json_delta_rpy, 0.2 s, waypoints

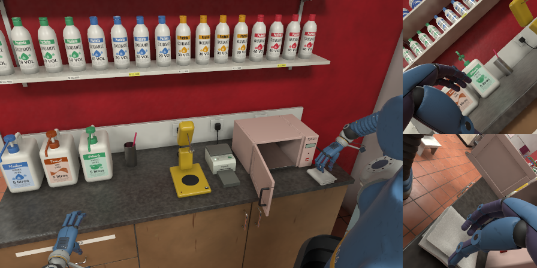R 185 -849 911, 5 7 -100, 63 77 8, 46, tips 15 10 144, 23 72 142, 6 72 142, -11 72 137. L 938 119 926, 42 -64 -65, -35 54 -76, 116, tips 15 27 139, 23 -111 142, 6 -111 142, -10 -112 137. Camera 176 569 1821, 42 -76 -50, -87 -49 3

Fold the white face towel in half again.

{"right": {"position": {"x": -2.9, "y": -2.7, "z": 2.2}, "rotation": {"roll": -0.5, "pitch": 0.4, "yaw": 0.0}, "thumb": {"thumb_x": 0.0, "thumb_y": 0.0, "thumb_z": -0.4}, "index": {"index_x": 0.0, "index_y": 0.6, "index_z": -0.1}, "middle": {"middle_x": 0.1, "middle_y": 0.2, "middle_z": 0.7}, "ring": {"ring_x": 0.0, "ring_y": 0.1, "ring_z": 0.0}}, "left": {"position": {"x": 0.1, "y": -0.4, "z": 0.0}}}
